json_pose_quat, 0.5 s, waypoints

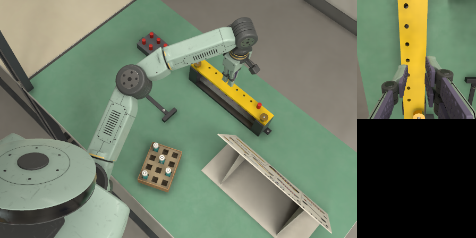R 819 -168 184, 0 0 -100, -98 22 0, 25. Base. Camera 76 -358 1367, 38 20 -90, 52 -85 3
{"arm": {"position": [0.819, -0.168, 0.184], "rotation": [0.000, 0.626, -0.780, 0.002], "gripper": 0.025}, "base": [0.000, 0.000, 0.000]}

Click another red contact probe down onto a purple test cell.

{"arm": {"position": [0.832, 0.031, 0.167], "rotation": [0.002, 0.626, -0.780, 0.000]}}
